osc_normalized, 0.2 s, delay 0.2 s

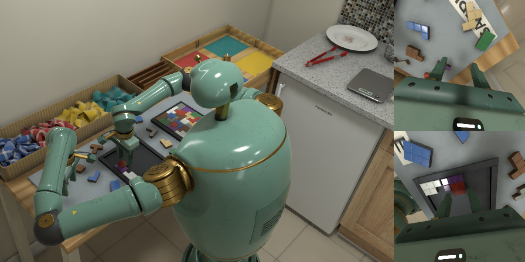R 446 98 49, 0 0 -100, 100 0 0, 39. L 449 335 83, 0 0 -100, -53 85 0, 56. Base. Camera -439 812 1215, 46 -59 -67, -73 -67 9

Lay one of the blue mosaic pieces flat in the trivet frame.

[-0.001, 0.001, 0.003, 0.000, 0.000, 0.000, 0.29, 0.000, 0.000, 0.000, 0.000, 0.000, 0.000, -0.02, 0.000, 0.000, 0.000]
